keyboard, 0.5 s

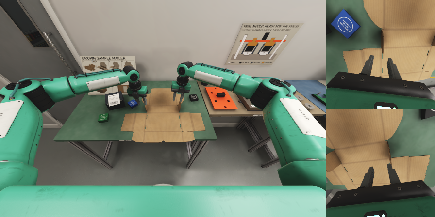R 95 502 530, -13 99 -10, 99 13 1, 37. L -137 505 502, 14 99 0, 98 -14 -17, 37. Base. Head 0 48. Camera 616, 0 75 67, 100 0 0

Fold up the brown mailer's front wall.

R> a69 f51 s30 k18 q2 l5 z64 L> a1 r6 s65 i3 e20 j3 z11
